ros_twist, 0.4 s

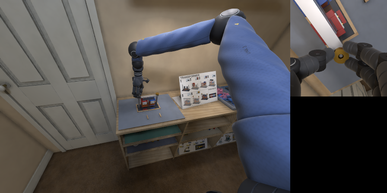R 802 -113 159, 0 0 -100, -81 59 0, 14, tips 0 -18 175, 15 16 177, -15 21 178. Camera 143 -23 628, 79 -17 -59, -21 -98 0

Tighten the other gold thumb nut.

twist: {linear: {x: -0.007, y: 0.000, z: 0.000}, angular: {x: -0.01, y: -0.01, z: -1.78}}
gripper: {position: 0.000}
thumb: {thumb_x: 0.000, thumb_y: 0.000, thumb_z: 0.000}
index: {index_x: 0.000, index_y: 0.000, index_z: 0.000}
middle: {middle_x: 0.000, middle_y: 0.000, middle_z: 0.000}
